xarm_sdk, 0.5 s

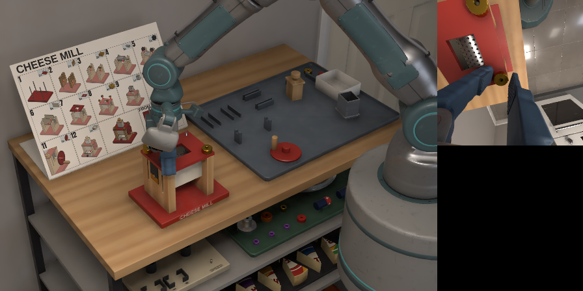R 373 437 154, -9 5 -99, -89 44 11, 34. Base. Camera -759 1073 1165, 67 -46 -59, -56 -83 1
arm.set_servo_cartesian([372.8, 436.9, 154.2, 173.9, 0.3, -116.5])
arm.set_gripper_position(319)
base.move(0.0, 0.0, 0.0)

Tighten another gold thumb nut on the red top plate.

arm.set_servo_cartesian([372.4, 424.3, 154.3, 173.8, -0.1, -71.5])
base.move(0.0, -0.2, 0.0)
